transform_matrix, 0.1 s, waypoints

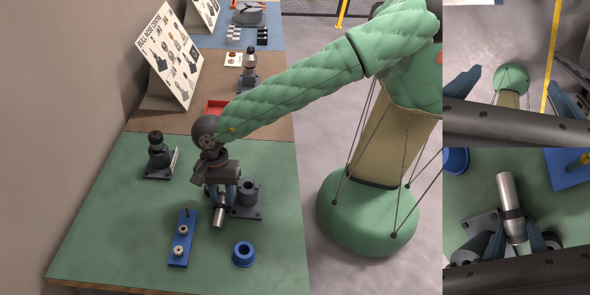R 795 -589 24, 14 20 -97, 12 -98 -19, 32. L 636 76 278, 0 0 -100, 0 -100 0, 110. Camera 1250 -420 677, -68 -26 -69, -35 94 -1
right matrix: 0.982 0.122 0.145 0.795 0.091 -0.975 0.202 -0.589 0.166 -0.185 -0.969 0.024; gripper: 0.032
left matrix: 1.000 0.000 -0.002 0.636 0.000 -1.000 0.002 0.076 -0.002 -0.002 -1.000 0.278; gripper: 0.110

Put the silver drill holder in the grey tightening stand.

right matrix: 0.982 0.122 0.146 0.795 0.091 -0.975 0.202 -0.589 0.167 -0.185 -0.968 0.026; gripper: 0.001
left matrix: 1.000 0.000 -0.001 0.637 0.000 -1.000 0.001 0.077 -0.001 -0.001 -1.000 0.278
